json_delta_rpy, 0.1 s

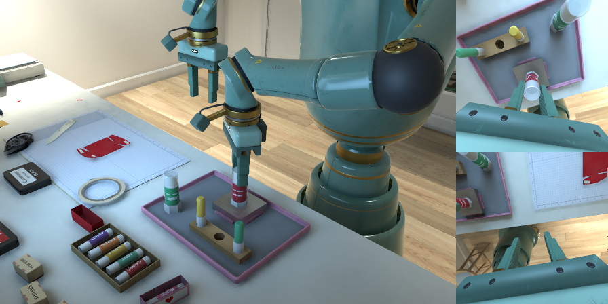R 419 -90 912, 1 1 -100, 42 -91 0, 48. L 435 140 829, 0 0 -100, -21 -98 0, 29. Camera 765 790 1297, -37 -79 -50, -91 42 1

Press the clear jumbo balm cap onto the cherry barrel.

{"left": {"position": {"x": -0.3, "y": 0.0, "z": 2.1}, "grip": 0.00}}
